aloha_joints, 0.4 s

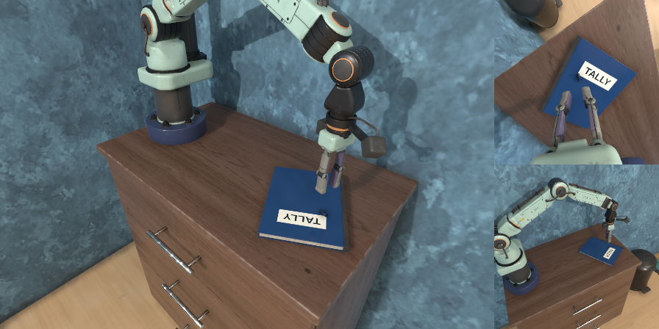R joints 2 58 -3 67 -5 55 16, 497 -23 83, -1 0 -100, -26 -96 0, 20. Camera 673 -420 397, -57 60 -56, 73 68 -1
[0.027, 1.018, -0.056, 1.173, -0.085, 0.957, 0.280, 0.21]

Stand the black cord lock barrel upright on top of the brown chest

[0.046, 1.091, -0.045, 1.122, -0.067, 0.927, 0.314, 0.21]
